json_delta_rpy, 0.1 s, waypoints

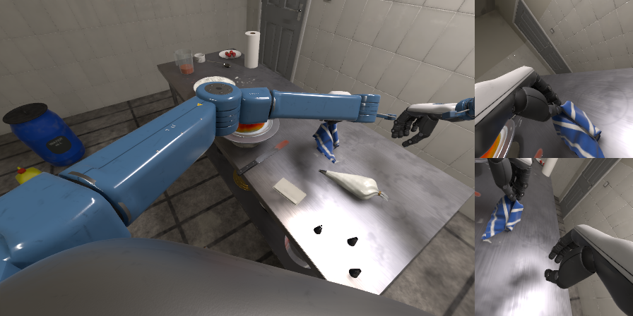R 835 -497 138, 0 0 -100, 94 34 0, 30, tips 22 41 176, 30 93 178, 6 92 178, -17 93 173, -39 96 155. L 900 -229 137, 34 5 -94, -93 -13 -34, 0, tips 21 -57 177, 30 -75 179, 6 -71 179, -18 -70 173, -39 -73 155. Camera 136 14 649, 65 16 -75, 23 -97 0

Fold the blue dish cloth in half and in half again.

{"right": {"position": {"x": -0.3, "y": 0.1, "z": 0.3}, "thumb": {"thumb_x": 0.1, "thumb_y": -0.4, "thumb_z": 0.1}, "index": {"index_x": 0.0, "index_y": -0.1, "index_z": 0.0}, "middle": {"middle_x": 0.0, "middle_y": 0.1, "middle_z": 0.0}, "ring": {"ring_x": 0.0, "ring_y": -0.1, "ring_z": 0.0}, "little": {"little_x": 0.2, "little_y": 0.4, "little_z": 0.0}}, "left": {"position": {"x": 19.5, "y": 4.9, "z": -20.0}, "rotation": {"roll": -0.2, "pitch": 0.1, "yaw": 0.0}, "thumb": {"thumb_x": 1.7, "thumb_y": -20.1, "thumb_z": -6.9}, "index": {"index_x": -1.1, "index_y": 11.2, "index_z": -4.1}, "middle": {"middle_x": 0.5, "middle_y": 6.5, "middle_z": -3.3}, "little": {"little_x": 0.1, "little_y": 0.1, "little_z": 0.0}}}
